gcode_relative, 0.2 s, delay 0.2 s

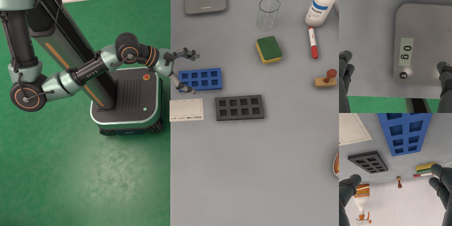R 489 -333 955, 74 0 -67, 8 99 9, 108, tips 0 -63 145, 12 62 147, -12 62 147. L 545 237 916, 0 0 -100, 0 -100 0, 126, tips 0 75 145, 12 -74 147, -12 -74 147. Camera 522 -800 1682, -14 41 -90, 99 0 -15

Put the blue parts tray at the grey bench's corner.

T1 G91 G1 X7.6 Y12.0 Z-11.8 A-0.4 B3.1 C0.1 S108.5
